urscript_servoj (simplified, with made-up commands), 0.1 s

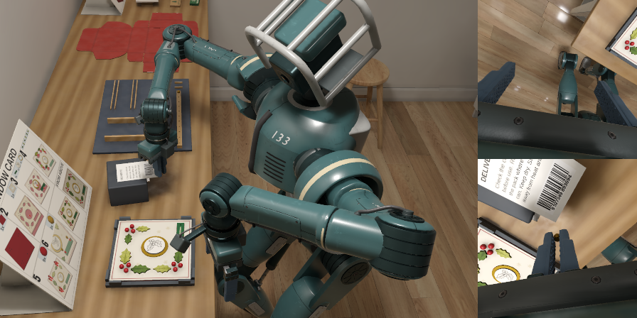R joints 95 62 -102 130 -93 83 -57, 341 -228 108, -1 -1 -100, -82 -58 1, 8. L joints -18 124 34 129 -58 79 -129, 323 263 259, 0 0 -100, 0 -100 0, 110. Torso joints 372. Base. Camera 526 853 1084, -28 -71 -65, -94 33 4
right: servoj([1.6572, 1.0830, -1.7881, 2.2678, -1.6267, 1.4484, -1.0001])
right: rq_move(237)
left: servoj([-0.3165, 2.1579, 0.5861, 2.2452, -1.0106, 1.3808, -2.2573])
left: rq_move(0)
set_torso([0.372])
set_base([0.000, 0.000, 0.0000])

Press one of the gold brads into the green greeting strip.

right: servoj([1.6256, 0.8195, -1.7486, 2.2191, -1.6211, 1.4443, -0.9061])
right: rq_move(255)
left: servoj([-0.3155, 2.1561, 0.5855, 2.2459, -1.0107, 1.3811, -2.2576])
set_base([0.000, 0.000, 0.0001])
